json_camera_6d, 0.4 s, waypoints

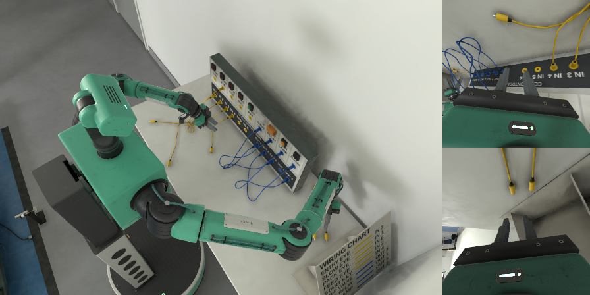R 415 326 1260, -9 96 27, 99 11 -7, 30. L -33 -107 1509, 64 46 62, 5 -82 57, 31. Base. Camera 2127, 0 -57 -82
{"right": {"position": [0.415, 0.326, 1.260], "rotation": [0.097, -0.263, 0.960, 0.991, 0.113, -0.069], "gripper": 0.030}, "left": {"position": [-0.033, -0.107, 1.509], "rotation": [-0.770, 0.328, 0.547, 0.051, -0.823, 0.566], "gripper": 0.031}, "base": [0.000, 0.000, 0.000]}

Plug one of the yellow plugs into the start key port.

{"right": {"position": [0.415, 0.326, 1.260], "rotation": [0.097, -0.263, 0.960, 0.991, 0.113, -0.069], "gripper": 0.030}, "left": {"position": [-0.036, -0.087, 1.504], "rotation": [-0.660, 0.035, 0.750, 0.519, -0.700, 0.489], "gripper": 0.031}, "base": [0.000, 0.000, 0.000]}
